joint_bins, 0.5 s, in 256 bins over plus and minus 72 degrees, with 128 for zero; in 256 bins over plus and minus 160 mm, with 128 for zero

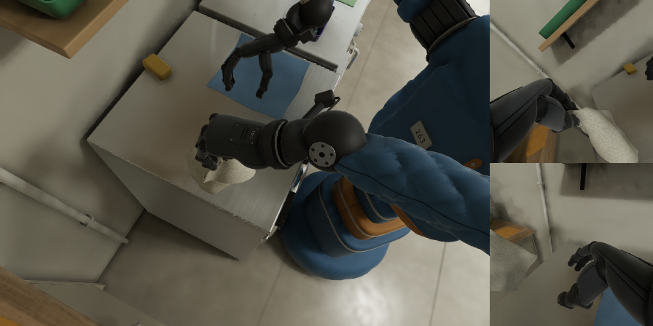R joints 130 78 -124 135 50 -58 115, 501 -292 1044, 32 48 -82, 84 -55 1, 57, tips 17 10 124, 27 83 125, 6 84 124, -16 84 121. L joints 134 0 -123 71 -66 32 -149, 624 -99 1156, 17 -13 -98, -78 59 -21, 0, tips 17 -36 125, 24 -54 126, 6 -51 125, -13 -47 121. Torso joints 338. Camera 694 107 1618, -21 -34 -92, -94 32 9

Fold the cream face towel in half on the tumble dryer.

128 128 128 128 128 128 128 153 128 128 128 128 128 128 128 128 128 128 128 128 128 128 128 128 128 128 128 0 128 128 128 128 128 128 128 128 128 128 128 128 128
